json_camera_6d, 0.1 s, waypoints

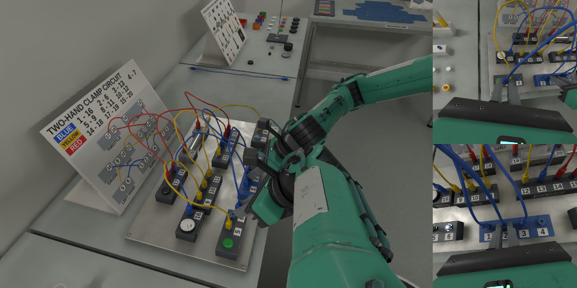R 105 83 856, -57 53 63, 23 -63 74, 12. L 55 136 616, -50 42 75, 51 -56 66, 12. Base. Camera 684, -1 -76 -65
{"right": {"position": [0.105, 0.083, 0.856], "rotation": [-0.786, -0.571, -0.236, 0.233, -0.628, 0.742], "gripper": 0.012}, "left": {"position": [0.055, 0.136, 0.616], "rotation": [-0.699, -0.712, -0.067, 0.507, -0.559, 0.655], "gripper": 0.012}, "base": [0.000, 0.000, 0.000]}

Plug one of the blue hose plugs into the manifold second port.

{"right": {"position": [0.105, 0.082, 0.856], "rotation": [-0.787, -0.570, -0.235, 0.233, -0.629, 0.742], "gripper": 0.000}, "left": {"position": [0.056, 0.135, 0.615], "rotation": [-0.702, -0.708, -0.076, 0.496, -0.563, 0.660], "gripper": 0.000}, "base": [0.000, 0.000, 0.000]}
